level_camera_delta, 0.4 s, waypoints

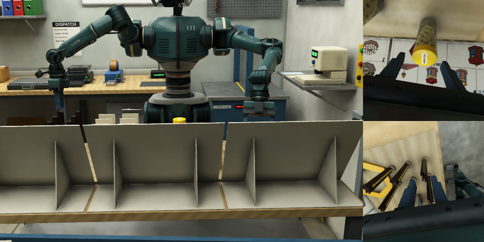R -518 397 1637, 0 100 -1, -1 1 100, 32. L 266 443 1343, -8 91 -40, 98 0 -20, 76. Base. Camera 597, 0 28 96, 100 1 0

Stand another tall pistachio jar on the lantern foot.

R500500500 L500524500500500500500 B500500500
